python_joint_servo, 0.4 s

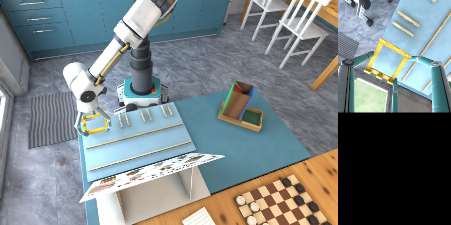R joints -14 116 -114 93 -120 -48 -78, -184 -664 802, 0 -1 -100, 27 -96 1, 101, tips 0 -74 202, 40 26 199, -42 26 200. Torso joints 296. Base. Camera 47 -1192 1572, 10 61 -78, 99 -7 7
arm.servo_j([-0.238, 2.026, -1.997, 1.627, -2.095, -0.830, -1.365])
arm.gripper.move(0.101)
arm.move_thumb(0.000, -0.074, 0.202)
arm.move_index(0.040, 0.026, 0.199)
arm.move_middle(-0.042, 0.026, 0.200)
torso.move(0.296)
base.move(0.000, 0.000, 0.000)

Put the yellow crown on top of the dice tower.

arm.servo_j([-0.255, 2.067, -2.008, 1.643, -2.115, -0.867, -1.353])
arm.gripper.move(0.086)
arm.move_thumb(0.000, -0.044, 0.203)
arm.move_index(0.034, 0.005, 0.197)
arm.move_middle(-0.035, 0.005, 0.198)
